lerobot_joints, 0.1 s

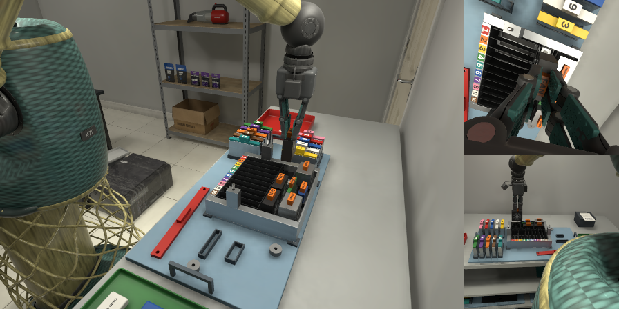R joints 147 -10 19 90 -3 -56 120, 762 39 1070, 0 0 -100, 99 -12 0, 12. Torso joints 581. Base. Camera 784 -605 1372, -22 83 -51, 97 25 -1
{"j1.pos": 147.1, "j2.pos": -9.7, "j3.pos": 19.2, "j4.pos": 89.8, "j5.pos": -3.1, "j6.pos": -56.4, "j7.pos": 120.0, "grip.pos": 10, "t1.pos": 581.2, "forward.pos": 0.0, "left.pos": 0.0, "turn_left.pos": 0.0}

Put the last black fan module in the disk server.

{"j1.pos": 146.4, "j2.pos": -10.9, "j3.pos": 17.9, "j4.pos": 90.8, "j5.pos": -1.7, "j6.pos": -53.8, "j7.pos": 122.8, "grip.pos": 0, "t1.pos": 581.2, "forward.pos": 0.0, "left.pos": 0.0, "turn_left.pos": 0.0}
